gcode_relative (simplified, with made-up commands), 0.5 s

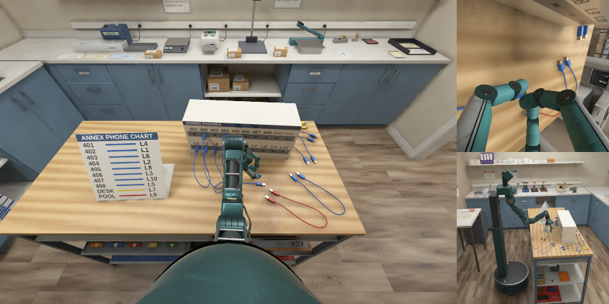R 554 -127 73, 7 -67 -74, -46 -68 57, 21, tips 0 -16 153, -9 -5 134, -25 15 153. Base. Head 0 50. Camera 107 0 720, 64 0 -77, 0 -100 0

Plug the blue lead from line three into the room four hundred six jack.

G91 G1 X-19.9 Y-0.6 Z-20.6 A-1.8 B-4.5 C-17.8 S21.0
